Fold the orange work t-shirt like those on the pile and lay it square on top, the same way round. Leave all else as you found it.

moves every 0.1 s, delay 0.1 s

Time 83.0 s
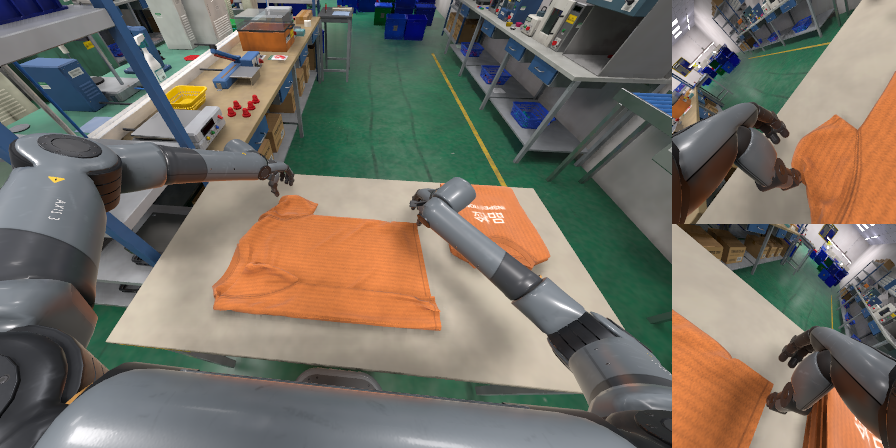C553 R570647373500600500507500600052t517512624i527581625m506581624r484581621e602600264 L452643402500600500451500413053t517488624i527419625m506419624r484419621e412552308 E505552

hold
hold
R500504500t500504500i500497500m500497500r500497500 L499505501t500501500i500499500m500499500r500499500
R500508500t500505500i500498500m500499500r500496500 L499510501
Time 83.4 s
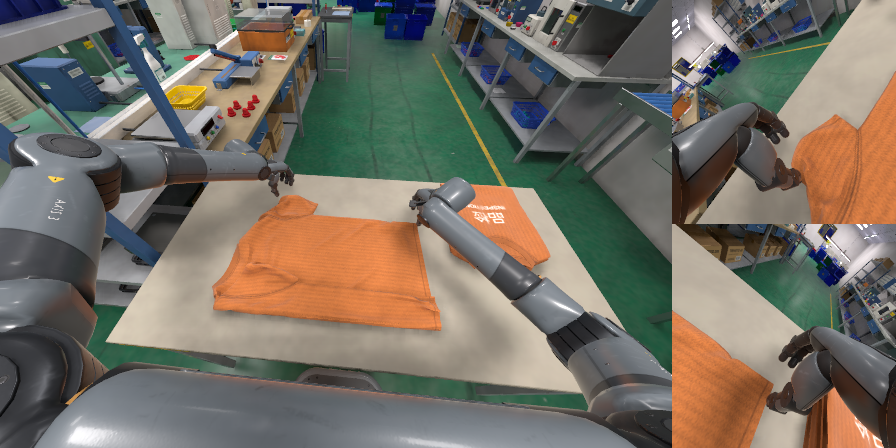C553 R570647373500600500508500600052t517512624i527581625m506581624r484581621e602601264 L452644402500600500451500413053t517488624i527419625m506419624r484419621e412552308 E505552

R500513501t501514498i499493499m500497499 L500515501500500501500
R500515502t500501500i500499500m500500501 L500517503
R500516501t500508499i500494500m500496500 L499519504
R500516501t499495501i500501501m500498501 L499521504
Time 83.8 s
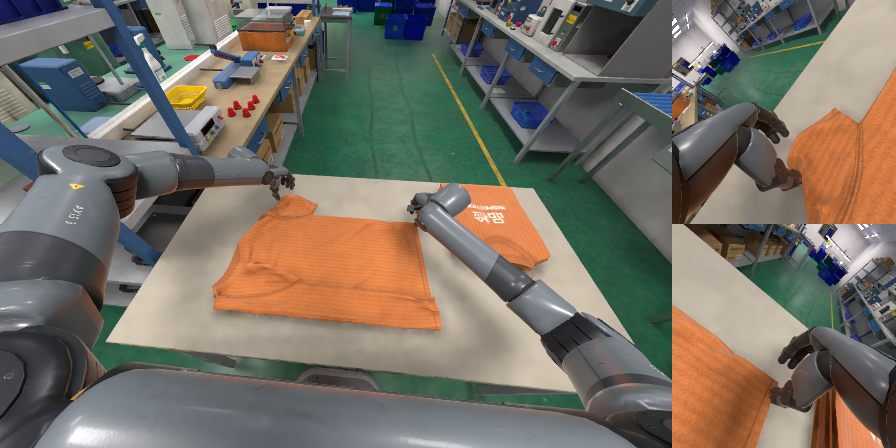C553 R570653374500600500508500600040t517520623i526576625m506579625r485577621e600602264 L451650403499600500451500413054t517489624i527418625m506418624r484418621e414556309 E505552

R499516501i500501500 L498520504
R499514501500500499500 L498518503
R500511501 L498514503
R501509500 L499511502
